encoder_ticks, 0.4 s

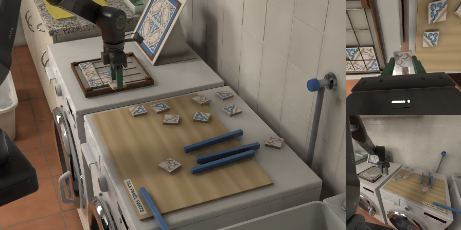R joints -18 42 85 0 53 30, 567 91 91, 0 0 -100, -21 -98 0, 48. Torso joints 490. Base. Camera -176 -1273 928, 49 69 -54, 81 -59 -1
1849,2529,3013,2046,2650,2387,48,490,0,0,2048

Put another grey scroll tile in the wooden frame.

1750,2588,2895,2049,2708,2495,40,490,0,0,2048
